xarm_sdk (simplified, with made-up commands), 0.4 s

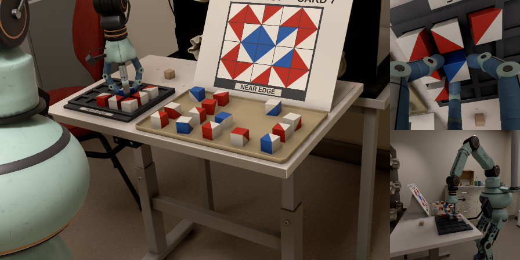R 463 167 770, 1 -1 -100, 71 70 0, 35, tips 0 -25 146, 22 13 146, -22 12 146. Base. Camera -538 -780 1312, 72 52 -45, 55 -83 -9
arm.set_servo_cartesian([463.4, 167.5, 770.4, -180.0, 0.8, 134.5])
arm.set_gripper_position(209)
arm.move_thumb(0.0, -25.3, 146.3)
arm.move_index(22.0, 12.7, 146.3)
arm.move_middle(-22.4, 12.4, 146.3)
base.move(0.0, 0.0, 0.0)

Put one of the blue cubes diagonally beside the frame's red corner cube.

arm.set_servo_cartesian([463.5, 167.6, 762.5, -180.0, 0.9, 134.5])
arm.set_gripper_position(118)
arm.move_thumb(0.0, -21.4, 144.9)
arm.move_index(16.8, 10.1, 144.0)
arm.move_middle(-18.0, 9.1, 144.4)
base.move(-0.2, 0.1, 0.0)
